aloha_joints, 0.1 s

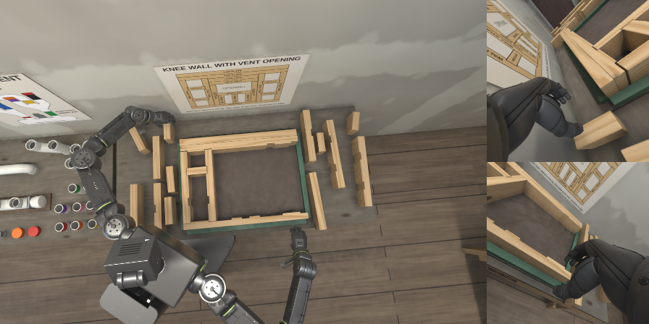R joints 82 107 -84 121 103 -53 -19, 375 -414 249, -1 0 -100, 88 48 -1, 49, tips 13 9 104, 18 70 105, 4 70 106, -10 70 103, -23 71 92. L joints 85 69 -101 75 124 -49 -58, 547 405 154, 0 0 -100, -67 74 -1, 49, tips 13 -9 104, 18 -70 105, 3 -70 105, -11 -70 102, -23 -71 92. Torso joints 738. Base. Camera 351 -181 1460, 17 11 -98, 51 -86 0
[1.481, 1.202, -1.761, 1.310, 2.172, -0.860, -1.005, 0.61, 0.013, -0.009, 0.104, 0.018, -0.070, 0.105, 0.003, -0.070, 0.105, -0.011, -0.070, 0.102, -0.023, -0.071, 0.092, 1.433, 1.876, -1.463, 2.114, 1.789, -0.918, -0.331, 0.60, 0.013, 0.009, 0.104, 0.018, 0.070, 0.105, 0.004, 0.070, 0.106, -0.010, 0.070, 0.103, -0.023, 0.071, 0.092, 0.738, 0.000, 0.000, 0.000]

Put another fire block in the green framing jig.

[1.402, 1.206, -1.724, 1.226, 2.261, -0.939, -1.226, 0.61, 0.013, -0.009, 0.104, 0.018, -0.069, 0.105, 0.003, -0.070, 0.106, -0.011, -0.070, 0.102, -0.023, -0.072, 0.092, 1.433, 1.875, -1.463, 2.113, 1.788, -0.918, -0.330, 0.61, 0.013, 0.008, 0.105, 0.018, 0.070, 0.105, 0.004, 0.070, 0.106, -0.010, 0.071, 0.103, -0.023, 0.071, 0.092, 0.738, 0.000, 0.000, 0.000]
